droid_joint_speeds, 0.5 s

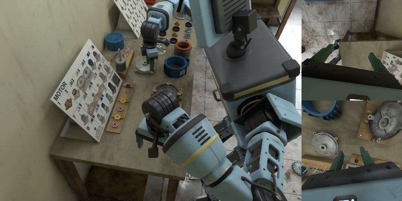R joints 142 64 -112 127 101 -85 48, 394 -288 135, 0 1 -100, -21 98 1, 50. L joints 145 60 -92 111 113 -107 -66, 421 308 281, 0 0 -100, 87 -50 0, 110. Torso joints 422. Base. Camera 480 681 927, -6 -67 -74, -100 9 1

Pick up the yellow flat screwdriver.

[-0.13, -0.04, 0.00, -0.88, -0.03, -0.05, -1.54, 0.54, 0.00, 0.00, 0.00, 0.00, 0.00, 0.00, 0.00, 0.00, 0.000, 0.000, 0.000, 0.000]
